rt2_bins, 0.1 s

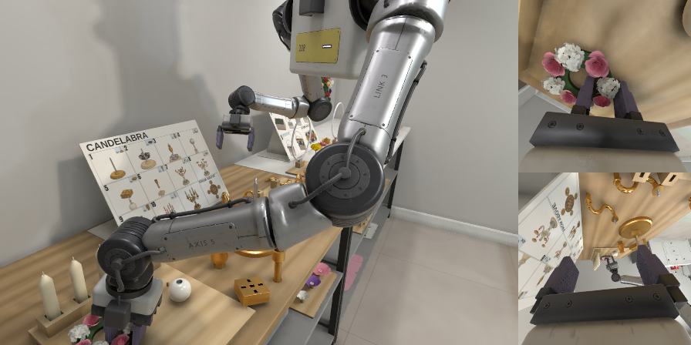R 222 -255 201, 28 49 -82, -86 50 0, 94. L 554 261 29, 16 -7 -98, -91 37 -18, 34. Base. Camera 484 715 473, -32 -88 -34, -94 33 2

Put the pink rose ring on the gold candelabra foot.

0 128 128 128 128 128 128 0 128 128 137 128 128 128 179 128 128 128
